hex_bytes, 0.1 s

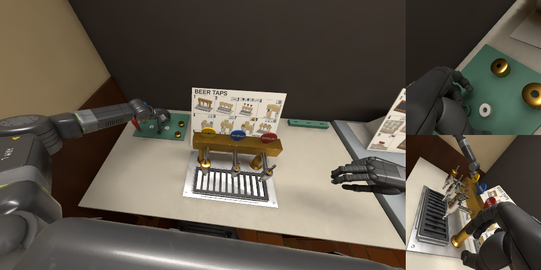R 413 407 129, -36 91 18, -82 -40 41, 26, tips 15 26 124, 24 67 126, 7 68 126, -10 40 66, -21 39 60. L -218 584 520, 0 100 0, -37 0 -93, 48, tips 16 -2 124, 15 -88 123, 7 -43 74, -10 -40 66, -22 -39 59. Base. Head 7 52. Camera 628, 0 80 60, 100 0 0

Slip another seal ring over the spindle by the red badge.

800800800800800800B9A8008008008008008008008008008008008008008008008017F4810800800800A0480E7C57AD80E8407BE800800800800800800800800800800800800800800
